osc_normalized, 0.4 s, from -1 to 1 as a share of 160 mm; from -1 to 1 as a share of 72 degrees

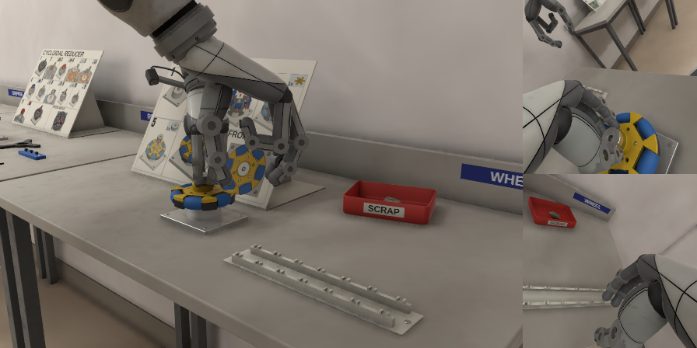R 449 -161 968, 0 0 -100, 98 -20 0, 38, tips 14 23 134, 25 78 136, 7 78 135, -11 44 71. L 490 150 881, 0 0 -100, 15 99 0, 22, tips 15 -31 134, 26 -69 135, 5 -70 135, -11 -45 62. Camera 243 -661 1114, 39 88 -26, 91 -40 0

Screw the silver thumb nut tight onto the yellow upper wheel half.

[0.000, 0.002, 0.000, 0.000, 0.000, 0.000, 0.26, 0.000, 0.000, 0.000, 0.000, 0.000, 0.000, 0.000, 0.000, 0.000, 0.000, 0.000, 0.000, -0.008, -0.002, 0.002, -0.004, -0.003, -0.242, 0.84, -0.002, -0.004, 0.002, -0.006, 0.005, -0.003, 0.001, 0.008, -0.005, 0.000, -0.005, -0.012]
